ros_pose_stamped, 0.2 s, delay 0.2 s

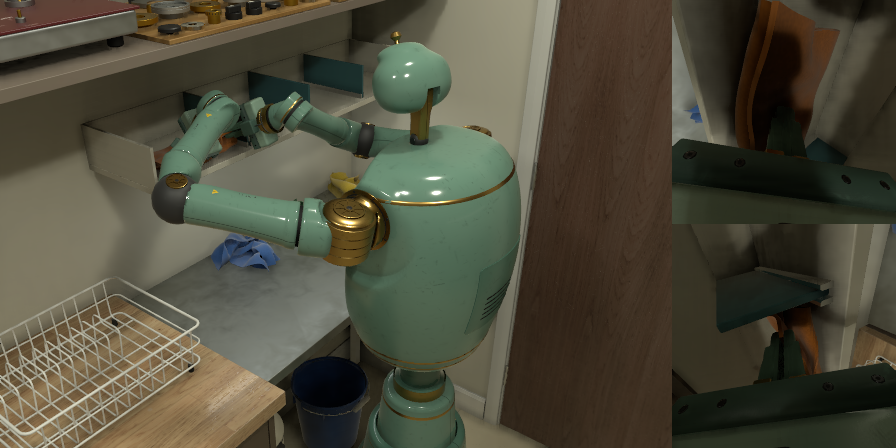R 560 25 1330, 91 13 -39, -39 -5 -92, 3. L 593 141 1305, 74 -11 -67, 66 -9 74, 0. Base. Camera -610 1098 1919, 54 -69 -48, -79 -61 -1
right_pose: {position: {x: 0.5599, y: 0.0255, z: 1.3298}, orientation: {x: -0.629, y: 0.548, z: -0.361, w: 0.417}}
right_gripper: {position: 0.0032}
left_pose: {position: {x: 0.5930, y: 0.1413, z: 1.3053}, orientation: {x: 0.689, y: 0.599, z: 0.266, w: 0.309}}
left_gripper: {position: 0.0000}
base: {forward: 0.0000, left: 0.0000, turn_left: 0.000}

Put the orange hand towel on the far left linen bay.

right_pose: {position: {x: 0.5797, y: 0.0271, z: 1.3298}, orientation: {x: -0.622, y: 0.587, z: -0.355, w: 0.378}}
right_gripper: {position: 0.0031}
left_pose: {position: {x: 0.5935, y: 0.1411, z: 1.3043}, orientation: {x: 0.690, y: 0.599, z: 0.265, w: 0.308}}
left_gripper: {position: 0.0003}
base: {forward: 0.0002, left: 0.0001, turn_left: 0.000}
